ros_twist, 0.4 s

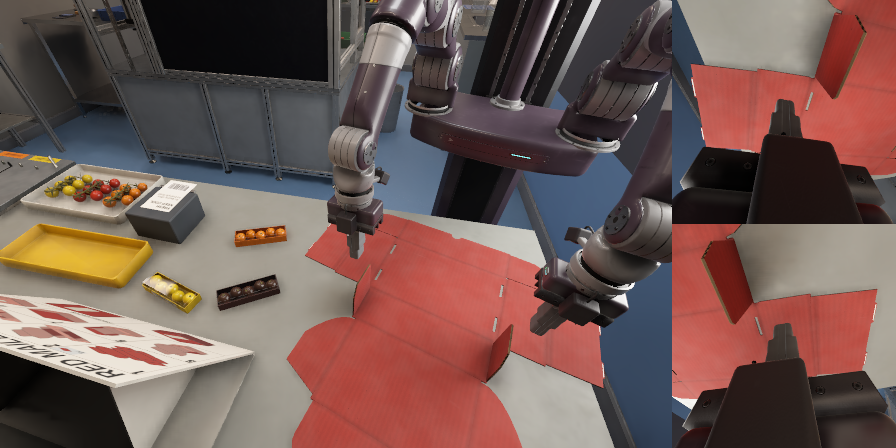R 533 -172 63, 4 11 -99, 0 -99 -11, 0. L 534 169 63, 4 -10 -99, -1 -99 10, 0. Base. Camera 927 -4 527, -64 -36 -68, -49 87 0

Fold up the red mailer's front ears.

right_twist: {linear: {x: -0.273, y: -0.076, z: -0.046}, angular: {x: -0.17, y: 0.05, z: 0.02}}
right_gripper: {position: 0.000}
left_twist: {linear: {x: -0.270, y: 0.076, z: -0.046}, angular: {x: 0.15, y: 0.05, z: -0.02}}
left_gripper: {position: 0.000}
cmd_vel: {linear: {x: 0.000, y: 0.000}, angular: {z: 0.000}}
